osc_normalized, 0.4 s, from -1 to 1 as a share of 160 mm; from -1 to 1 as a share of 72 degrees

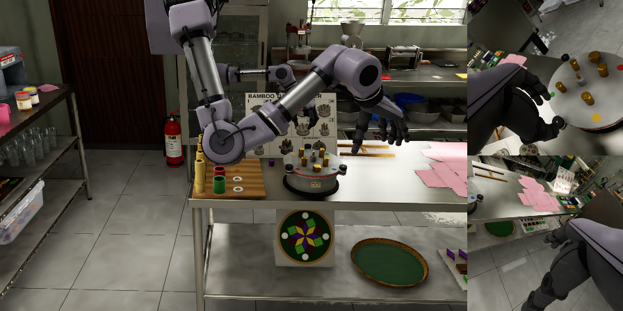R 481 -310 413, 0 0 -100, 82 57 0, 96, tips 15 -12 123, 26 105 124, 5 106 125, -16 106 122, -40 102 103. L 411 340 213, 1 0 -100, -88 48 -1, 40, tips 14 -19 124, 23 -74 126, 5 -74 125, -11 -40 66, -27 -38 60. Base. Camera 171 -1225 806, -2 90 -43, 100 3 0

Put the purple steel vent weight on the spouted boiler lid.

[0.000, 0.000, 0.000, 0.000, 0.000, 0.000, -1.00, 0.000, 0.000, 0.000, 0.000, 0.000, 0.000, 0.000, 0.000, 0.000, 0.000, 0.000, 0.000, 0.000, 0.000, 0.000, -0.192, 0.082, -0.241, 0.001, 0.000, -0.178, 0.15, 0.000, 0.000, 0.000, 0.000, 0.000, 0.000, 0.000, 0.000, 0.000, 0.000, 0.000, 0.000, 0.000, 0.000, 0.000, 0.000, 0.000, 0.000]
